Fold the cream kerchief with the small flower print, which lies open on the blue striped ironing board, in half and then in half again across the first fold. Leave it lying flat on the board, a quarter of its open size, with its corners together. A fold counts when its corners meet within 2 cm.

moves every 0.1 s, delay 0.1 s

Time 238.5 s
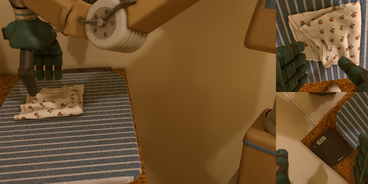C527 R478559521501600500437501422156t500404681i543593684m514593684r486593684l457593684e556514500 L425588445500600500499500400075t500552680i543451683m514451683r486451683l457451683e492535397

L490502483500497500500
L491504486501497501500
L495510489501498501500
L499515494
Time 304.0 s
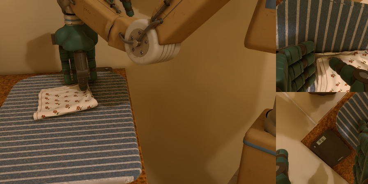C527 R478559521501600500437501422156t500404681i543593684m514593684r486593684l457593684e556514500 L454597468501600496528496404032t500530680i543472683m514472683r486472683l457472683e511548411

hold
Lt500495500
hold
hold
hold
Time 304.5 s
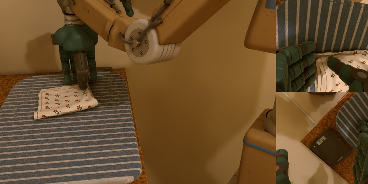C527 R478559521501600500437501422156t500404681i543593684m514593684r486593684l457593684e556514500 L454597468501600496528496404027t500525680i543472683m514472683r486472683l457472683e511548411

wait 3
L502498500498500500500
L502497501496500499500
L502497502496500499500
L501497501497500499500
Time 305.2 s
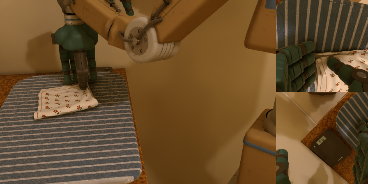C527 R478559521501600500437501422156t500404681i543593684m514593684r486593684l457593684e556514500 L454596468502600493528493404027t500525680i543472683m514472683r486472683l457472683e510546414

L502498500498500500500
L502498499499500500500
hold
hold
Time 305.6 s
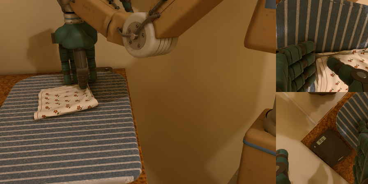C527 R478559521501600500437501422156t500404681i543593684m514593684r486593684l457593684e556514500 L454596468503599490528490405027t500525680i543472683m514472683r486472683l457472683e509545415

Lt500493500
hold
Lt500494500
hold
hold
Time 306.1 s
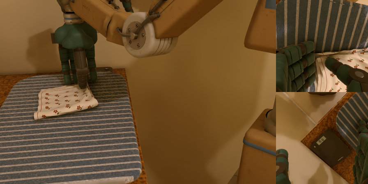C527 R478559521501600500437501422156t500404681i543593684m514593684r486593684l457593684e556514500 L453596468503599490528490405021t500519680i543472683m514472683r486472683l457472683e509545415

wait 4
L502496500
L502493500
L502490500503500501500
L502488499506500502500
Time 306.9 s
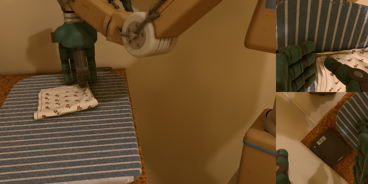C527 R478559521501600500437501422156t500404681i543593684m514593684r486593684l457593684e556514500 L454595468503600491528491405021t500519680i543472683m514472683r486472683l457472683e509545414

L502487498506500502500
L502486498506500502500
L502488499508500505500
L503491499508500508500
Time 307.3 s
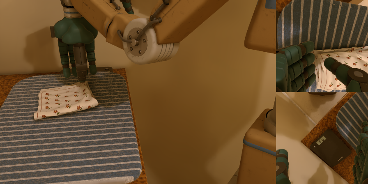C527 R478559521501600500437501422156t500404681i543593684m514593684r486593684l457593684e556514500 L453589468497600503528504404021t500519680i543472683m514472683r486472683l457472683e511549409

L503494499505500506500
L503496500
hold
hold
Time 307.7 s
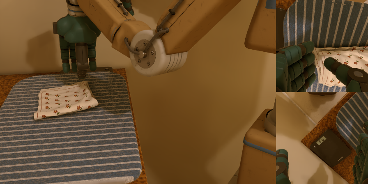C527 R478559521501600500437501422156t500404681i543593684m514593684r486593684l457593684e556513500 L454588468492599507528510404021t500519680i543472683m514472683r486472683l457472683e513552406

L499478491504500506500t500510500i500503500m500503500r500503500l500503500
L497457481509500513500t500515500i500497500m500497500r500497500l500497500
L497448476511500516500t500520500i500491500m500491500r500491500l500491500
L497449477510500515500t500521500i500485500m500485500r500485500l500485500
